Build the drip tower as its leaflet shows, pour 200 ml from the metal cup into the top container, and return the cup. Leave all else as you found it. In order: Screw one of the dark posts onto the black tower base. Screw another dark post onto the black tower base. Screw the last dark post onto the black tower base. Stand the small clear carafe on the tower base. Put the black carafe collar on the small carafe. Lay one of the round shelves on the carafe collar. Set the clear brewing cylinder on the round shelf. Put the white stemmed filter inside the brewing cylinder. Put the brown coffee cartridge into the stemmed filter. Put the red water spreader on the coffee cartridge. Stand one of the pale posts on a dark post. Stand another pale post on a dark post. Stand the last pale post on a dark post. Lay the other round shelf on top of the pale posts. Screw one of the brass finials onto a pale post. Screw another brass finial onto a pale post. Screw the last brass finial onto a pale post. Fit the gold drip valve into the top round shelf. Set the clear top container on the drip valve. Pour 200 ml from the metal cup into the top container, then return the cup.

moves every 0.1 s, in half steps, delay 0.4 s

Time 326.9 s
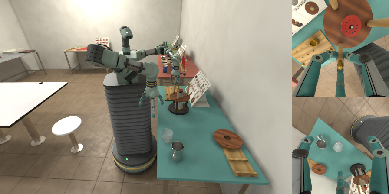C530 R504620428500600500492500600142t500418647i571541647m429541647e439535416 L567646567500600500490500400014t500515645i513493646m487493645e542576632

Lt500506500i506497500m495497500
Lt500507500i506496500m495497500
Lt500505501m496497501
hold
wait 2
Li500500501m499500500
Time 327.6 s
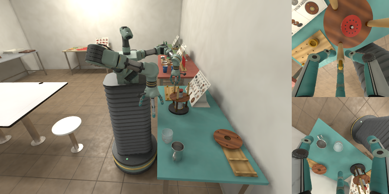C530 R504620428500600500492500600142t500418647i571541647m429541647e439535416 L567646567500600500490500400029t500523646i520489646m481489646e542576632

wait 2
L498480502
L498462502
L498444502
L496436502
L496428506500496500500
L493422516500490500500
L488416544500480500500
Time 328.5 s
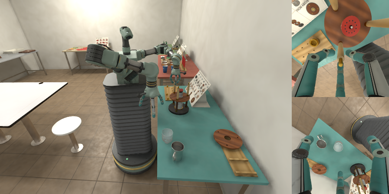C530 R504620428500600500492500600142t500418647i571541647m429541647e439535416 L567643567500600500490500400033t500524647i521488647m479488647e542574632

L479414575500470500500t500504500i503498500m497498500
L472422603500464500500t500512500i510494500m490494500
L464440619500462500500t500520500i517490500m483490500
L462472625500462502500t500525500i522487500m478487500
L466502619500464502500t500525500i523487500m477487500
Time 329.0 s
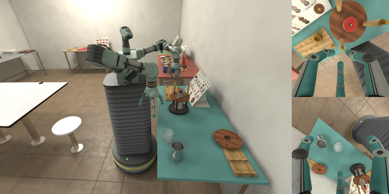C530 R504620428500600500492500600142t500418647i571541647m429541647e439535416 L566628571500600500497500400033t500524647i521488647m479488647e539565634

L473526591500470502500
L482536559500478500500
L489528528i504498499
L494516512502494500500
Lm499499500
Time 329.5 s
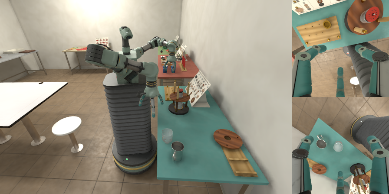C530 R504620428500600500492500600142t500418647i571541647m429541647e439535416 L560620595500600500524500403091t500554647i546474648m454474647e525560654

hold
hold
hold
B500499497
B498495488
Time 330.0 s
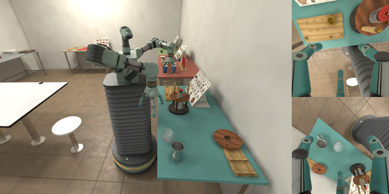C530 R504620428500600500492500600142t500418647i571541647m429541647e440535416 L558625600500600500531500405103t500560647i552470647m448470647e521564660

B496490474
B494485459
B493480447
B491476437
B490473429
B489471423
